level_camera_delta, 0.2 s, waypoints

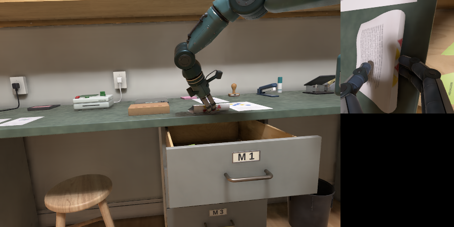R 138 128 778, 40 80 45, 29 36 -89, 41, tips 0 -47 122, 10 9 123, -10 8 123. Camera 336, -1 18 98, 100 5 0

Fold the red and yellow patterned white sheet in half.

R501495496500500500499t500499500i500499500m500500500
